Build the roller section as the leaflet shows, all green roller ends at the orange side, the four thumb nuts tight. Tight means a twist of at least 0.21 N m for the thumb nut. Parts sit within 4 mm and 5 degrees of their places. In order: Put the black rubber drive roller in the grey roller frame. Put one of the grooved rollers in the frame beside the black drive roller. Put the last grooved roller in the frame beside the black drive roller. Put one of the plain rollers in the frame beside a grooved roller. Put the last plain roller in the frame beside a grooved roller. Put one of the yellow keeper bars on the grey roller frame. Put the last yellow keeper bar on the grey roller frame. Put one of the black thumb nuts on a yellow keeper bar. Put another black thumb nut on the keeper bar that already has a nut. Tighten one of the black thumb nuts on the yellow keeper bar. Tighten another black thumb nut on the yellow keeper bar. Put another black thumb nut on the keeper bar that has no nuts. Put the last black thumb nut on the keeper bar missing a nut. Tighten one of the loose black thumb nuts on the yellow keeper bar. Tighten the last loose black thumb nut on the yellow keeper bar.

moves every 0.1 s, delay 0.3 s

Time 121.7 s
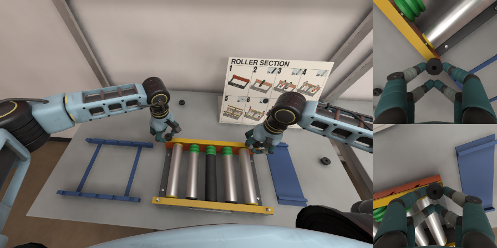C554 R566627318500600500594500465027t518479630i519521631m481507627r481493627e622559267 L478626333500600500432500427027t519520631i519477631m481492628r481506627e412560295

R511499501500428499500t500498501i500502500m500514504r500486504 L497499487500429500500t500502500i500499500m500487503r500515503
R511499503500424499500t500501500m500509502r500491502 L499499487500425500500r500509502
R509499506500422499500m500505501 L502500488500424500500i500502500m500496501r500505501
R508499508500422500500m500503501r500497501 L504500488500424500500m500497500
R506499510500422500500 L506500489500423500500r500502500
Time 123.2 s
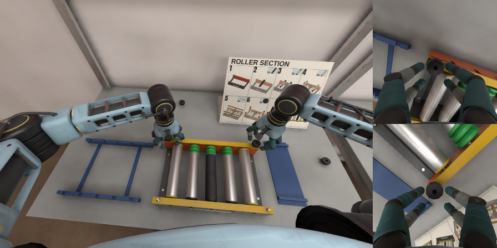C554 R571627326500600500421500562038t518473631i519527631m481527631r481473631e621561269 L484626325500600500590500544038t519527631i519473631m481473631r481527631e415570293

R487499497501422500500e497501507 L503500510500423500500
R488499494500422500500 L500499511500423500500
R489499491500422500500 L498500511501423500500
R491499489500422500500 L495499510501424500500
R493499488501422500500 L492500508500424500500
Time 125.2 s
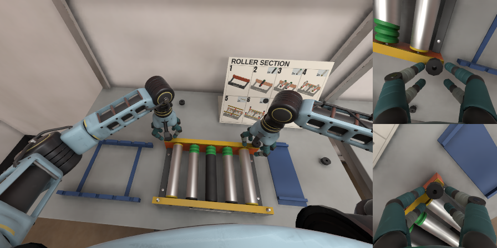C554 R564627319500600500563500422031t518477631i519524631m481524631r481476631e621560269 L481626334500600500401500483031t519523631i519476631m481476631r481524631e420582289

R498499500500511500500m500499502r500501502 L500499499500511500500t500502501m500501502r500499502
R497499502500523500500t500504499i500494498m500497499r500504499 L503500499500523500500t500498500i500505499m500502500r500498500
R497499505500538500500t500514495i500479492m500482493r500518492 L506500498500538500500t499489496i500521493m500516494r500484494
R497499508500554500500t500523490i500467484m500471484r500529484 L508500497500555500500t499479491i500533484m500528485r500473485
R498499510500565500500t500524489i500464481m500471482r500529482 L509500495500568500500t500476489i500537480m500530482r500470482
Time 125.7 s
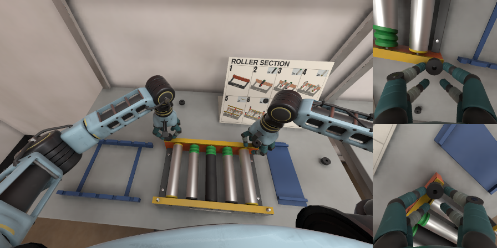C554 R564627320500600500548500412028t518478631i519522631m481516630r481485630e621560270 L482626334500600500400500501027t519521631i519477632m481483631r481516631e420581290

R500499510500571500500i500464481m500479487r500521487e495504508 L509499492500576500500t500477490i500534482m500519489r500481488
R502499510500575500500m500480488r500520488e496502507 L508499490500580500500t500477490i500535482m500519489r500481489
R504499510500576499500 L506499488500581500500m500518490r500482489
R506499509500576499500 L504499487500581500500t500478491i500534483
R508499507500576499500 L501499486500581500500m500517490r500482490
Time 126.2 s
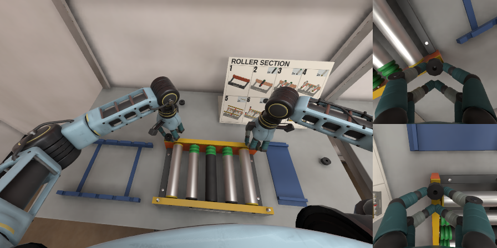C554 R563627323499600500471500404023t518481630i519520630m481506626r481495626e619562272 L485627332500600500433500574023t518519630i519480631m481495626r481505626e420577292

R509499505500576500500 L499499485499581500500t500479491i500533483r500483490
R510498503501576500500 L496499486499581500500i500532484m500516491
R511499501501576500500 L493499487499581500500r500484491
R511499498500576500500 L490499488500581500500
R511499496500576500500 L488499490500581500500t500480492i499531485m500515491
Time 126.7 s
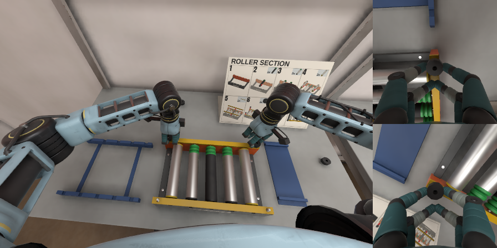C554 R567627326500600500401500485023t518481630i519520630m481506626r481495626e619562271 L486627327500600500545500589023t518519630i519480631m481495626r481505626e418572293

R510499494500576500500 L487499493500581500500
R508499492500576500500 L486499495499581500500i499531485m500515492r500485491
R506499490500576500500 L486499499499581500500i499531486
R505499489500577500500 L486499501500580500500i499530486
R502499488500577500500 L487499504500581500500i499530486r500485492
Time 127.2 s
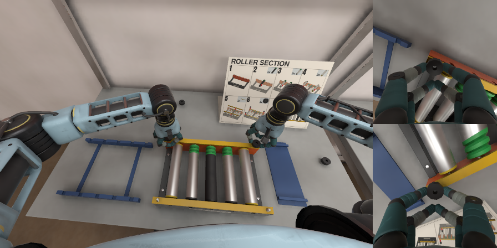C554 R571627325500600500429499570023t518481630i519520630m481506626r481495626e621560268 L483627325500600500599500511023t518519631i519480631m481495626r481505627e413568293

R500499487500577500500 L488499506500581500500
R497499488500576500500 L490499509500581500500
R495499488500576500500 L492499510500581500500t500481492i499530486m500514492r500486492
R493499489500576501500 L495499512500581500500
R491499491500576501500 L498499512500581500500t500481493i499529487m500513493
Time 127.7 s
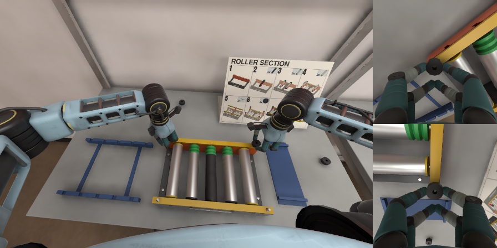C554 R572627321500600501524499597023t518481630i519520630m481506626r481495626e623558265 L478627327500600500556500417023t518519630i519479631m481495627r481505627e410563293

R489499493500577501500 L501499512500581500500i499530486
R488499495500577500500e498503506 L503499511500577500500i499530486
R487499497500577500500 L503499507500557500500i499529487
R488499499500572500500 Lt500482493i499529487r500487493
R491499500500553500500 L500499501i499529487
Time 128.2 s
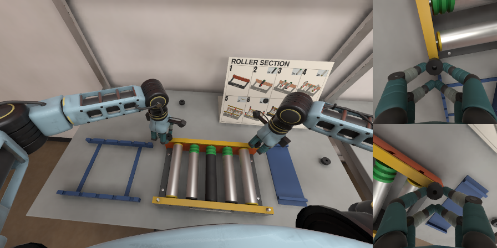C554 R569627318500600500598500520023t518481630i519520630m481506626r481495626e623558265 L478627332500600500444500417023t519519631i519479631m481495627r481505627e412561294

R494499500500531500500 Li499529487m500512493
Li498528487
Lt500483493i498528487r500488493
Li498528487
Li498528487
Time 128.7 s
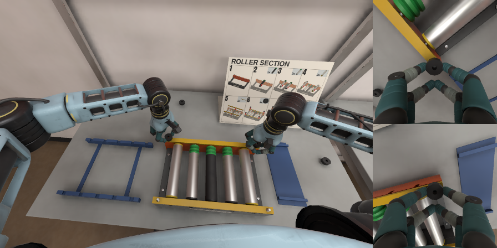C554 R566627318500600500593500464023t518481630i519520630m481506626r481495626e622559267 L479627333500600500430500429024t519519631i519479631m481494627r481505627e413560295

Rt501517494i499472487m500484491r500515491 Lt500487495i499522491m500509495r500490495
R500499499500499500500t500506498i500490497m500494497r500505497 Lt500495499i500508498m500503499r500497499
R500499499500496500500t500499500i500501500m500501500r500499500 L498499499500496500500t500501500i500499500m500499500r500501500
R502499498500484500500t500497500i500503500m500503500r500497500 L497499497500485500500t500503500i500497500m500497500r500503500
R504499498500470500500t500496500i500505500m500505500r500496500 L496500495500470500500t500505500i500495500m500495500r500505500
R507499498500452500500t500493501i500507500m500514503r500485503 L496500492500452500500t500509500i500492499m500486502r500515502
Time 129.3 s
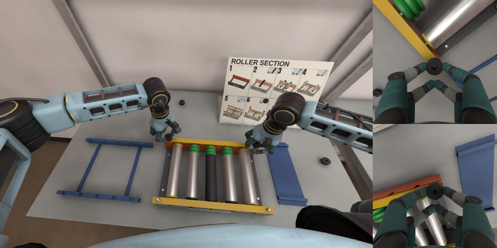C554 R566627318500600500593500464025t518480630i519520631m481506627r481495626e622559267 L479627333500600500430500429025t519520631i519479631m481494627r481506627e413560295

R509499499500437500500t500492501m500515504r500484504 L496500489500438500500t500506500i500495499m500484503r500516503
R510499501500428500500t500497501i500502501m500514504r500485504 L497499487500429500500t500502500i500499500m500486503r500514503
R511499504500424500500t500501500m500509502r500491502 L499500486500425500500m500491502r500509502
R510499506500422500500i500499500r500494501 L501500487500424500500
R508499508500422500500 L504500488501423500500i500501500m500497501
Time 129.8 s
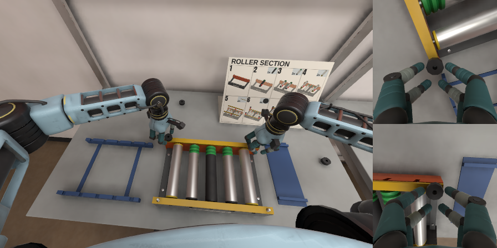C554 R568627317500600500599500516040t518471631i519528631m481519630r481481629e623557265 L478627331500600500475500403041t519528631i519471631m481480629r481520629e411561293

R506499509500422500500m500502500 L506500489500423500500r500502500
R503499510501422500500 L508499490500423500500
R501499511501421500500 L509499493500423500500
R498499511501421500500 L510500494500423500500
R496499511500421500500 L511500497501423500500
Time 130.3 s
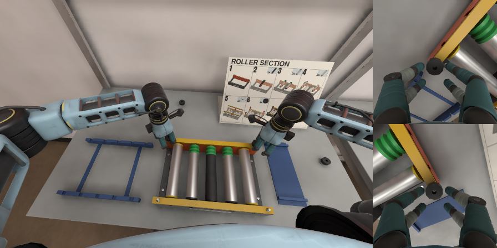C554 R572627321500600500526500597038t518473631i519527631m481526631r481473631e623557265 L479627326500600500577500436038t519527631i519473631m481473631r481527631e410565293

R493500510500422500500 L511500499501423500500
R491500508500422500500 L511499502501423500500e513514501
R489499506501422499500e494506512 L510499504500424500500
R488499504501421499500 L508500506500423500500
R487499502501421500500 L507500508500424500500
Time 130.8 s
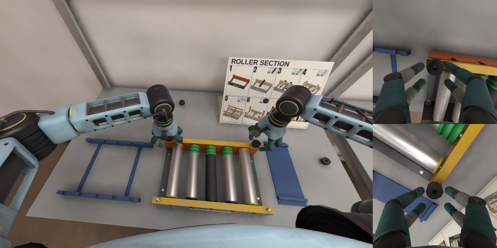C554 R571627325499600500428500569038t518473631i519527631m481527631r481473631e621561268 L484627325500600500594500534038t519527631i519473631m481473631r481527631e414569293

R487499499500422500500 L505500510501423500500
R487499496500422500500 L503500510501423500500
R488499494500422500500 L500499511501423500500
R489499492501422500500 L497499510500423500500
R491499490501422500500 L495499510500424500500
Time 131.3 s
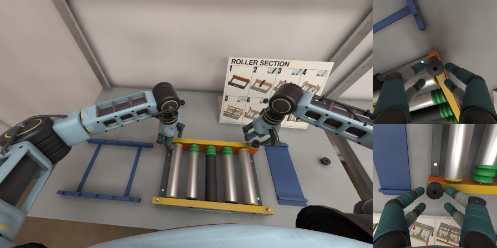C554 R567627327500600500402500481038t518473631i519527631m481527631r481473631e619562272 L486627328500600500528500596038t519527631i519473631m481473631r481527631e419574293

R493499488501422500500 L493500509500423500500
R496499487500421499500 L491500507501423500500
R498500486500421499500 L489500505501423500500
R501500486500421499500 L488499503501424500500
R502499487500426500500 L488500501500427500500
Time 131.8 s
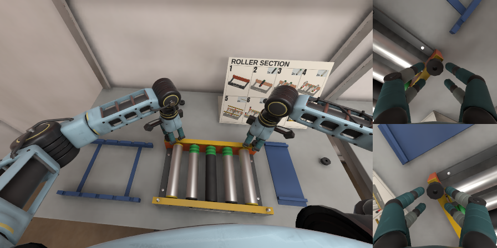C554 R563627324499600500468500405038t518473631i519527631m481527631r481473631e620562271 L485627333500600500432500573038t519527631i519473631m481473631r481527631e420578292

R503499491500446500500 L490500500500446500500
R501499495500468500500
hold
hold
hold
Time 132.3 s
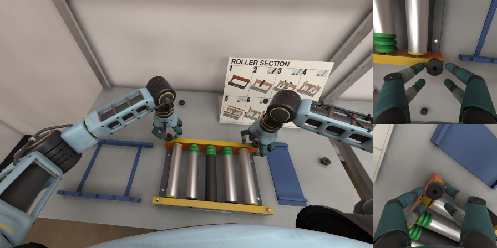C554 R564627319500600500561500421038t518473631i519527631m481527631r481473631e621560269 L481627334500600500401500486038t519527631i519473631m481473631r481527631e420582289

hold
R499499499500502500500t500506500i500494500m500495500r500505500 L500499499500502500500t500495500i500506500m500506500r500495500
R499499499500504500500t500503500i500497500m500497500r500503500 L500499499500503500500t500489500i500512500m500511500r500489500
R499499499500505500500t500509498i500485496m500485496r500515496 L500499499500505500500t500494500i500506500m500505500r500494500
R499499499500506500500t500505500i500495500m500496500r500504500 L500500499500505500500t500495498i500510497m500510497r500491497
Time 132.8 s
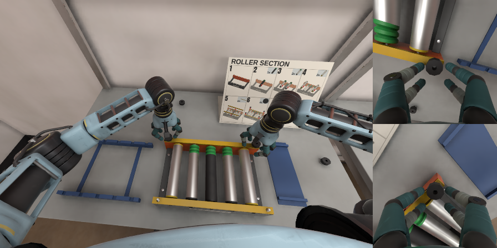C554 R564627319500600500564500423033t518476631i519525631m481525631r481475631e621560269 L481627334500600500401500483033t519525631i519475631m481476631r481525631e420582289

R498499500500507500500t500499501i500501501m500497501r500503501 L500500499500507500500t500487495i500523490m500520491r500481492
R498499501500511500500m500499502r500501502 L501500499500511500500t500479490i500534482m500531483r500470484
R497500502500523500500i500501500m500497501r500503501 L503499499500524500500t500479491i500534482r500474486
R497500504500538500500t500508497i500489496m500492497r500508497e497500507 L505499498500538500500t499476489i500536480m500519489r500481489
R497499507501553500500t500518494i500474490m500479490r500521490e497501507 L507499497500553500500t499477490m500518490
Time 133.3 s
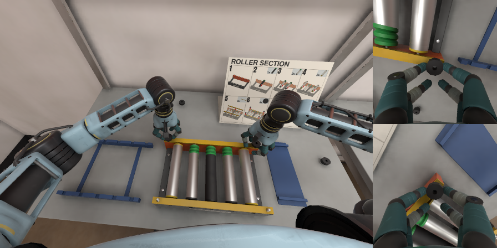C554 R564627319500600500557500418030t518477632i519523632m481519631r481481631e621560269 L482627334500600500400500491024t519520630i519480631m481495625r481507625e420581290

R497499509501563500500t500525489i500464482m500469482r500531482 L508499495500564500500
R499499510500568500500t501524489i500464481 L509499493500570500500t500477490
R501498510500571500500i500464481m500479488r500520488 L508499491500572500500
R503498509500572500500m500480488 L506499489500573500500
R505498509500572500500t500523490 L504499488500573500500
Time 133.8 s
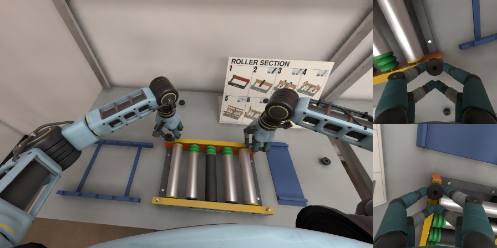C554 R563627323500600500484500401023t518481630i519520631m481505626r481495626e620561271 L485627333500600500423500563023t518519630i519480631m481496626r481506626e420578292

R507498507500572500500 L502499487500574500500
R508499506500572499500 L500499487500574500500
R509499504500573499500t500522491i500465482m500481488r500519488 L497499487499574500500
R510499502500573499500 L495499487499574500500
R511498499500573500500 L493499488499573500500
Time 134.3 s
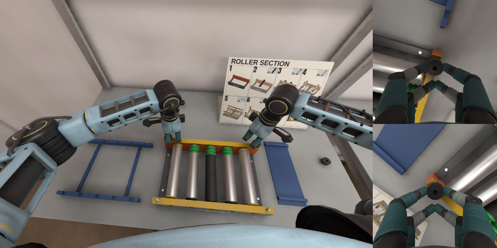C554 R565627326499600500414499449023t519481630i519520631m481505626r481495626e619562272 L486627329500600501501499600023t518519630i519480631m481496626r481506626e419574293

R510498497500572500500 L491499489500573500500
R510499495500572500500t500522491i500466483m500482489r500518489 L489499491500573500500
R509499493500572500500 L488499493500574500500
R507499491500572500500 L487499496500574500500
R506499490500572500500 L487499498499574500500
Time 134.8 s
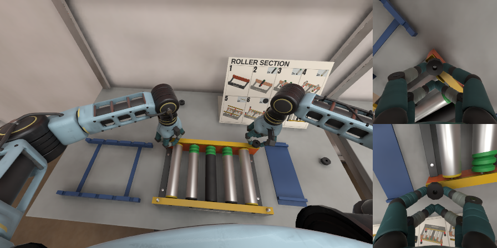C554 R570627326500600500410500543023t519481630i519520631m481505626r481495626e620561269 L484627325500600500585500553023t518519630i519480631m481496626r481506626e415569293

R504499489500572500500t500521491i501467483 L487499500500573500500
R502499489500569500500i501467484m500483490r500517490 L488499502500570500500
R501499491500551500500i501468484 L491499502500551500500
R500499495500530500500i501468484 L494499501500530500500
hold
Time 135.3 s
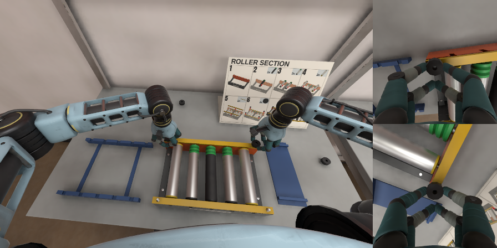C554 R572627322500600500493500600023t519481630i519520631m481505626r481495626e622558266 L480627325500600500587500451023t519519630i519480631m481496626r481506626e411565293

hold
hold
Ri501468484r500518490
R500498499500501500500i501468483
R500498498500505500500t499522491i501468483
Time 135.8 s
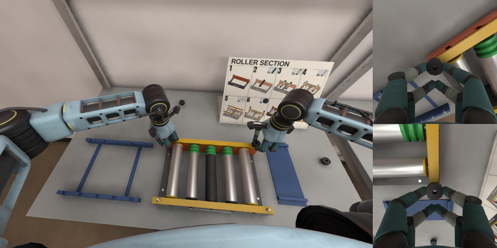C554 R572627321500600500511500599023t519480630i519520631m481505626r481495626e623558265 L479627326500600500577500436023t519519630i519480631m481496626r481506626e410564293

R499499497500512500500i501468483
R499499496500521500500i501468483
R498499495500529500500i501468484r500517490
R498498494500534500500t500521491i501468484m500483490
R497498494500537500500i501469484
R497499494500538500500i501469484
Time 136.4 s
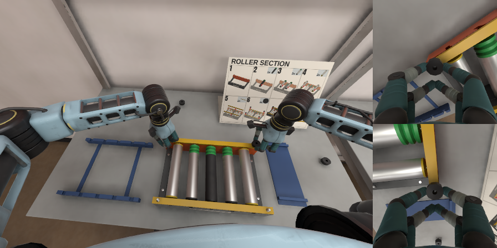C554 R572627321499600500529500596023t518480630i519520631m481505627r481495627e623557265 L479627326500600500577500436023t519519630i519480631m481496626r481506626e410564292

R496499494500538500500i501469484
R496499494500538500500i501469484
R495499495500538500500i501469484
R495498495500539500500i501468484
R494498496500539500500i501469484
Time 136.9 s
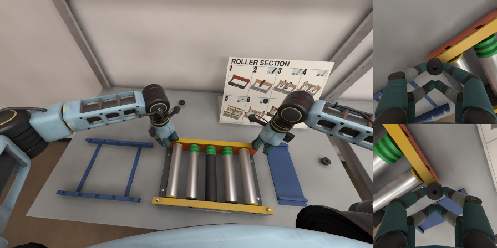C554 R571627319500600500571500570023t518480630i519520631m481505627r481495627e623557264 L479627326500600500577500436023t519519630i519480631m481496626r481506626e410564292

R494499496500539500500
R494499497500539500500e498501505
R494499497500539500500 Li499536480m500518489
R494498498500537500500
R494498498500531500500
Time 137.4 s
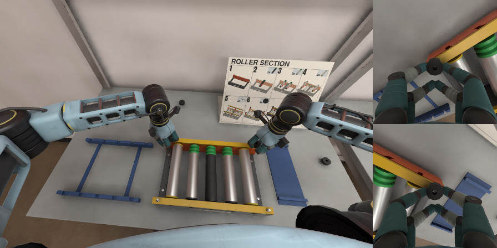C554 R569627318499600500595500531023t517480630i519520631m481505627r481495627e623558264 L479627326500600500577500436023t519519630i519480631m481496626r481506626e410564292

R496499498500524500500
R496499499500519500500 Li499536480
R499499498500499500500 L499499498500500500500i499536480
Li499536480
Li499536480
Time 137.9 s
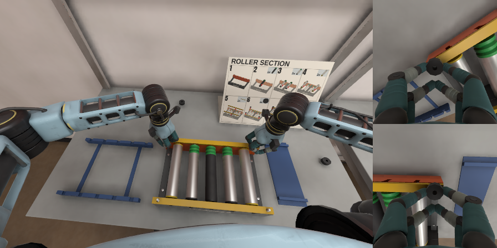C554 R567627317499600500599501490023t516480630i519520631m481505627r481495627e622558266 L479627326500600500577500436023t519519630i519480631m481496626r481506626e410564292

Li499536480
Li499536480
Li499536480
L498499499500504500500i499536480
L498499500500510500500i499536480
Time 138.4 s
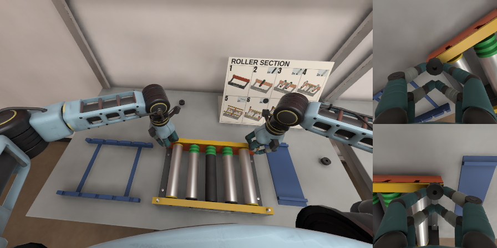C554 R567627317499600500600501493023t517480630i519520631m481505627r481495627e622558265 L479627326500600500576500435023t519519630i519480631m481496626r481506626e410564292

Rt502521492i499468484 L497499501500520500500i498536480
L496499502500528499500i498536480
R499499499i499468484 L495499503500535499500i498536480
Ri499468484 L495499504500538500500t500477491i498536480
Ri499468484m500484490r500516490 L496499504500540500500i498536480
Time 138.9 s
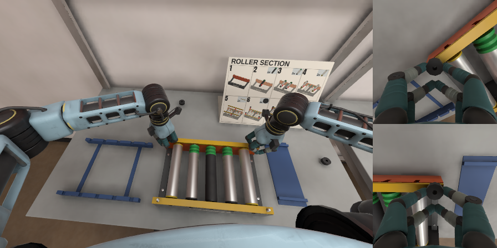C554 R567627317500600500600500494023t517480630i519520631m481505627r481495627e622558265 L478627326500600500564500423023t519519630i519480631m481496626r481506626e410564292

Ri498468484 L497499505500540500500i498536480
Ri498468484 L497499505500540500500t500477490i498536480
Rt502520492i498469484m500484491 L498499505500541500500i498536480
Ri498469484r500516491 L499499505501541500500i498536480
Ri498469484 L500499505501541500500i498536480
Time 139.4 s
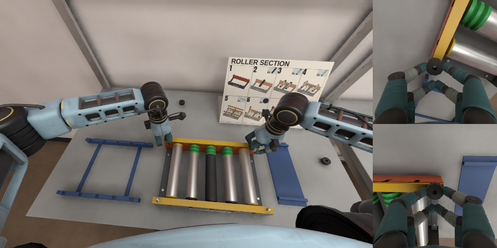C554 R567627317499600500600501494024t517480630i519520631m481505627r481495627e622558266 L477627329500600500512500401023t519519630i519480631m481496626r481506626e410562293

Ri498469484 L500499505500541500500i498536480
Ri498469484 L501500505500540500500i498536480
Ri498469484 L502500505500540500500i498536480
Ri498469484 L503499504500540499500i498536480
Ri498469484 L502499503500535499500i498536480
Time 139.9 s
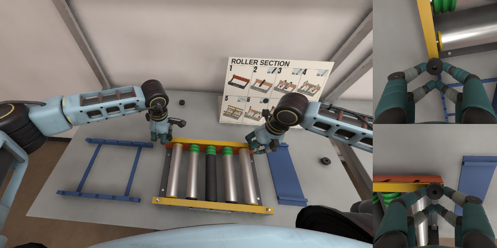C554 R567627317499600500600501494024t518480630i519520631m481505627r481495627e622558266 L478627331500600500463500407023t519519630i519480631m481496626r481506626e411561294

Ri498469484 L502499502500527500500i499536480
Ri498469484 L502499501500520500500i499536480
R499499499500500500500i498469484 L499499498500497500500i499536480
Ri498469484 Li499536480
Ri498469484
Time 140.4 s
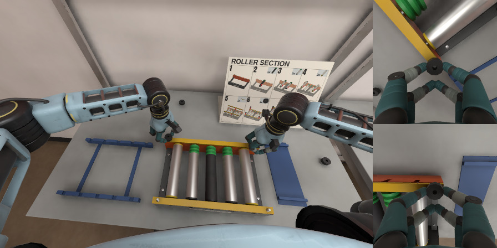C554 R567627317499600500600501494024t518480630i519520631m481505627r481495627e622558266 L479627333500600500428500430023t520519630i519480631m481496626r481506626e413560295

Ri498469484
Ri498469484
Rt501515494i498475489m500488493r500512493 Lt499483493i499529486m500514492r500486492
Rt500505499i499491498m500496498r500504498 Lt500494498i500510497m500505498r500495498
Rt500499500i500501500m500501500r500499500 L499499499t500501500i500499500m500499500r500501500
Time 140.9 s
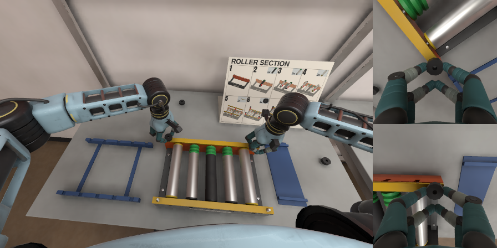C554 R567627317499600500600501495024t518480630i519520631m481506627r481494627e622558266 L478627333500600500434500425024t519520630i519480631m481495626r481506626e413560295

Rt500497500i500503500m500503500r500497500 Lt500503500i500497500m500497500r500503500
Rt500495499i500505499m500505500r500495500 Lt500505500i500495500m500495500r500505500
Rt501489500i500510500m500517503r500483503 Lt499511500i500490500m500483503r500515503
Rt501491501m500518504r500481504 Lt499508501i500492500m500481504r500517504
Rt501496501i500504500m500516503r500484503 Lt499504501i500496500m500483504r500515504
Rm500510501r500490501 Lm500489502r500510502
Rm500506501r500495501 Lm500494501r500506501
